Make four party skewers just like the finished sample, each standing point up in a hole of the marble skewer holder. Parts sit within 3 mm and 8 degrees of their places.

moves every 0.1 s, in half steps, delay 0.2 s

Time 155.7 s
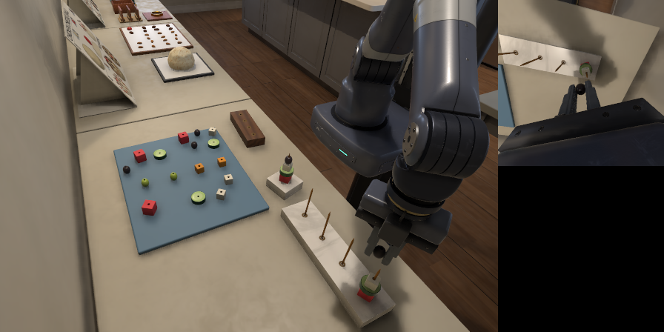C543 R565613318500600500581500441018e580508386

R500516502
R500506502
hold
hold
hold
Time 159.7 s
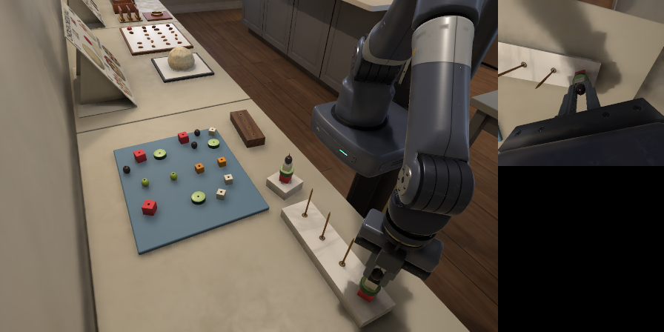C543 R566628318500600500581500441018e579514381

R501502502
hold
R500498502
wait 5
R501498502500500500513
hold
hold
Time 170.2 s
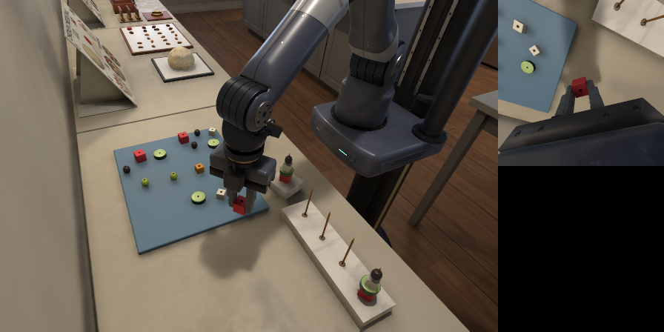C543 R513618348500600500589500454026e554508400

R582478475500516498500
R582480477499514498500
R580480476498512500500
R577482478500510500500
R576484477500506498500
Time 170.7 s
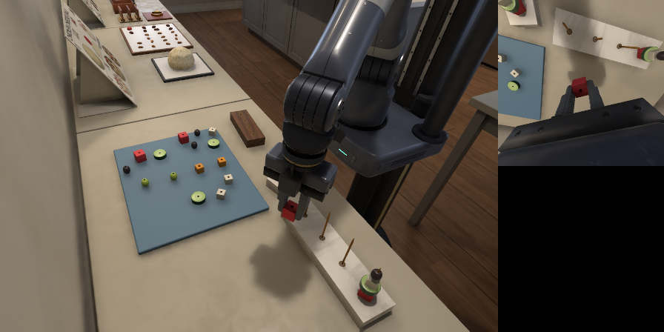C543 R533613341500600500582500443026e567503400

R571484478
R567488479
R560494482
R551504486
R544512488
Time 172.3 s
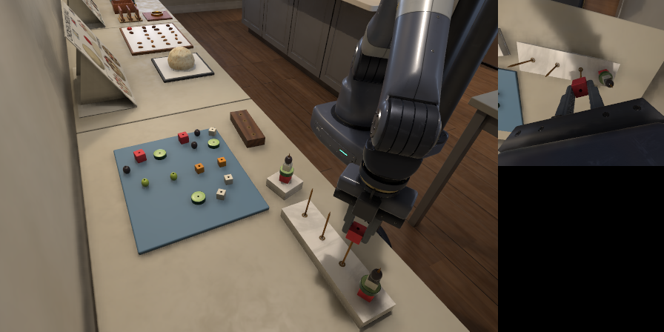C543 R558617332500600500581500441026e577503394

R500502502
R500504502
R500504502
R501506502
R501506502
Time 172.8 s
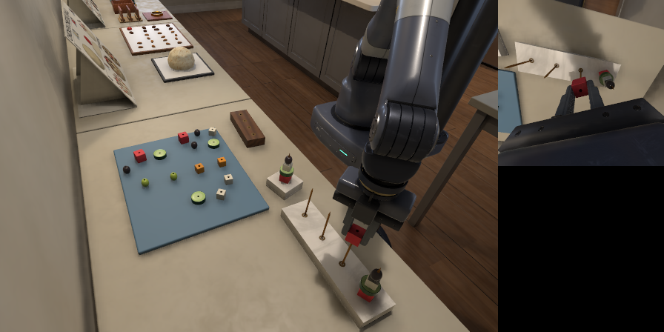C543 R558618333500600500581500441026e577504393

R501508502
R501510502
R501510504
R499510504
R500510502
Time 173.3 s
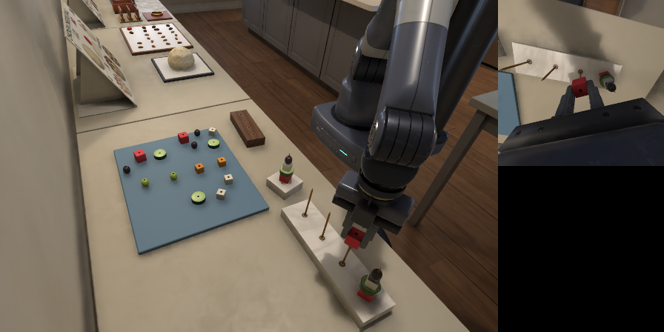C543 R559621333500600500581500441026e576505392

R500510502
R501510502
R501510502
R500510502
R499508504
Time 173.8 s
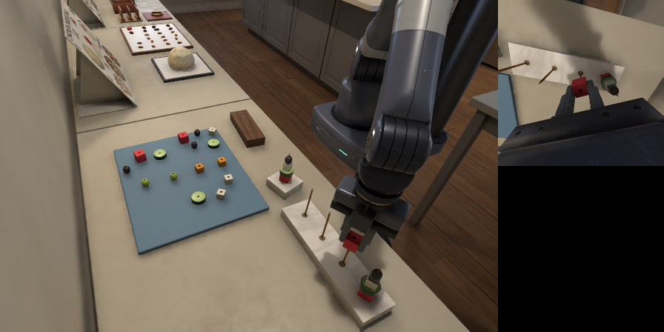C543 R559624333500600500581500441026e576506390

R499508504
R500510502
R500510502
R500510502
R500510502
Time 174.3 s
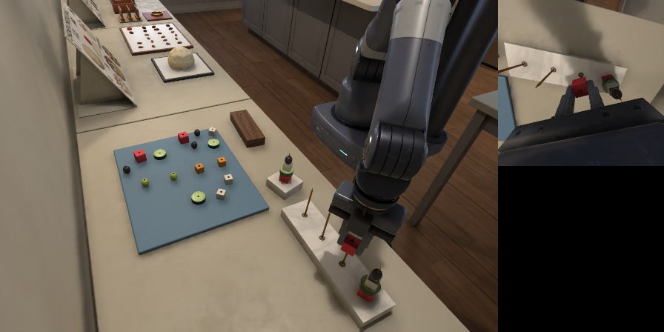C543 R559627333500600500581500441026e575507389

R500510502
R500510502
R500510502
R500510502
R501510502
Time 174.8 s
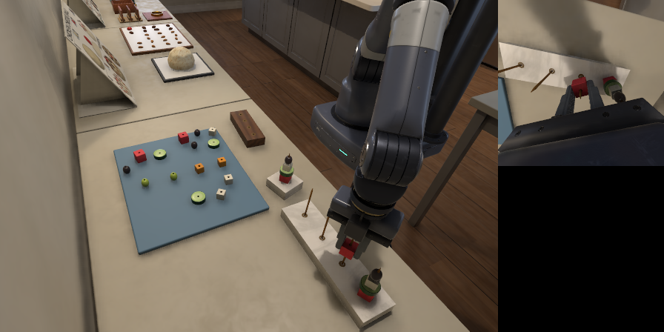C543 R558631333500600500581500441026e575509387

R501508502
R500508502
R500510502
R500510500
R502510500
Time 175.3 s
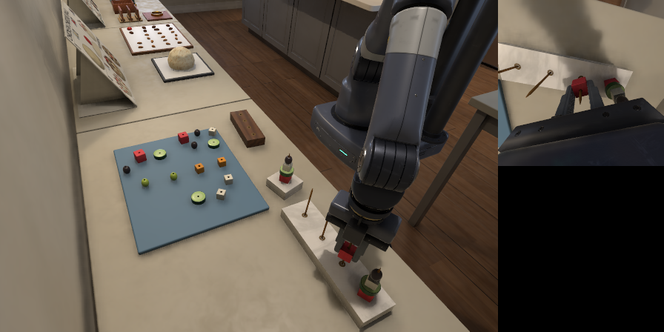C543 R558633333500600500581500441026e574510386

R501510502
R500510502
R500510502
R500510502
R500508502
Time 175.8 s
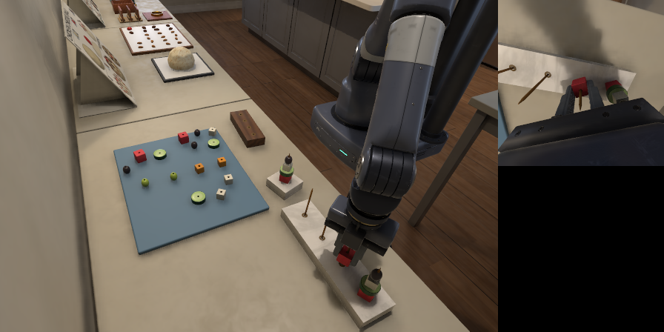C543 R559637333500600500581500441026e574512384

R500506502
R500504502
R500502502
R500502502
R500502502
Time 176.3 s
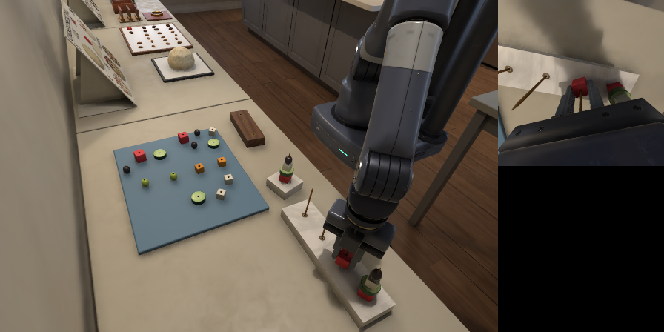C543 R558639333500600500581500441026e573513383

R500502502
R500502502
R501502502
hold
R501502502
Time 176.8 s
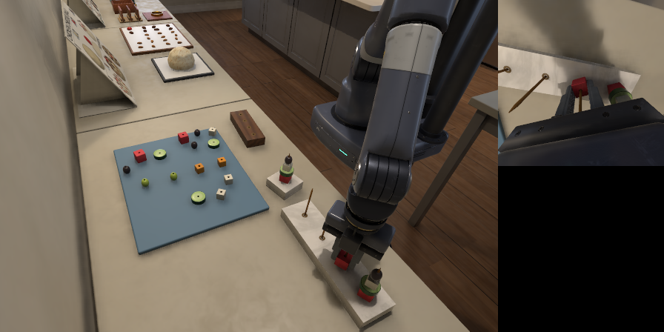C543 R558639333500600500581500441026e573514382

R500502502
R500502502
hold
R500502502
R500504502
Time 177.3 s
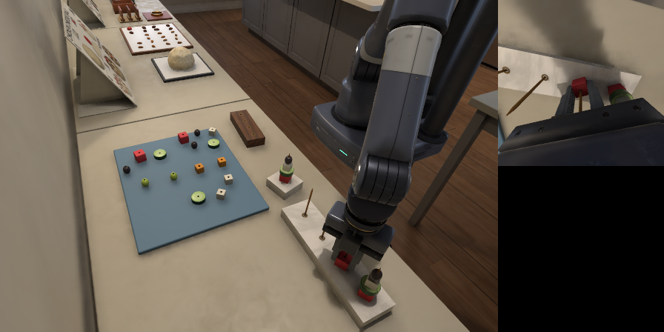C543 R559640333500600500581500441026e573514382

R500498502
hold
hold
hold
hold
hold
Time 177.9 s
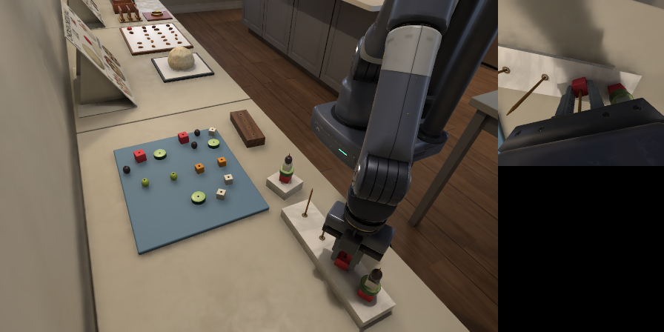C543 R558640333500600500581500441026e573514382

R500498502500500500512
hold
hold
hold
R501494502
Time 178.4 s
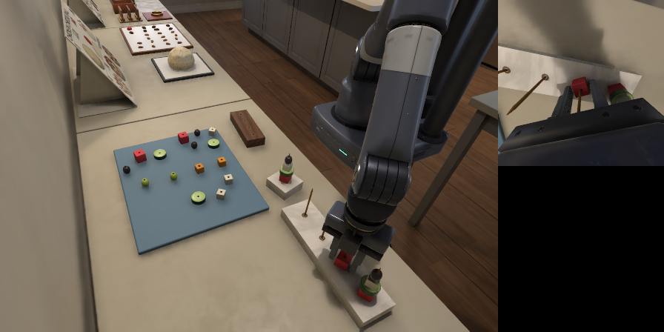C543 R558640333500600500581500441038e573514382

R501480502
R501464502
R501448502
R501438502
R500434502
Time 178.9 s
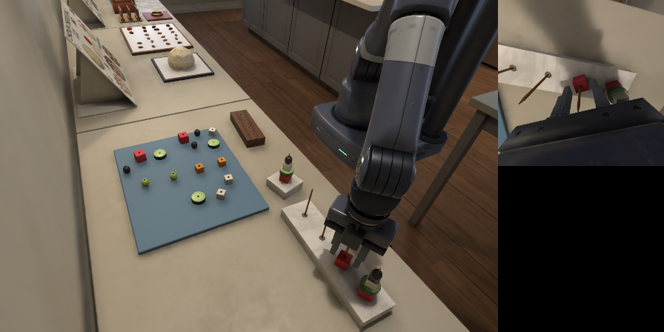C543 R559633333500600500581500441038e574510386

R500438502
R500450502
R500462500
R500480500
hold
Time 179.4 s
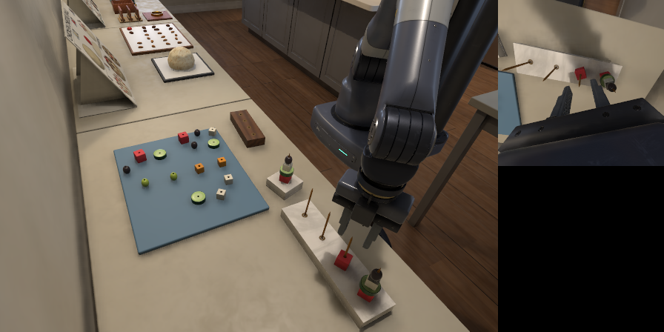C543 R559618333500600500581500441038e577504394

hold
R487500509500500502504
R471500518
R459500525
R454500528
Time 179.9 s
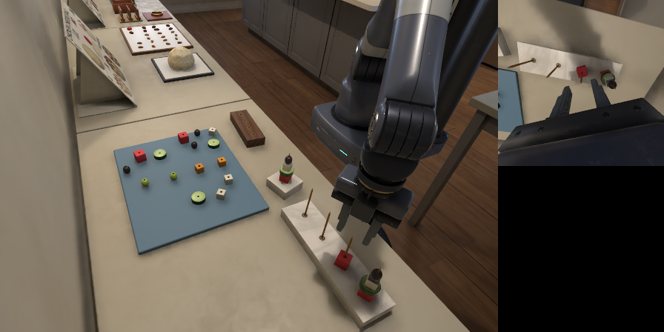C543 R554618335500600500581500441042e576503395

R447500532
R440502537
R432504541
R428506542500500500505
R427510544
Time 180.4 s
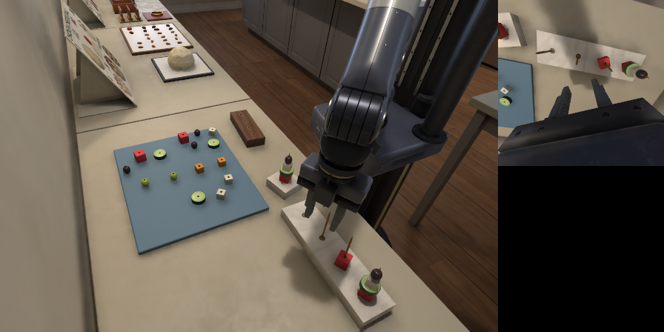C543 R540618343500600500581500441042e569502399

R425514546500500500506
R423516547
R418516548500500500503
R418514550
R418514550
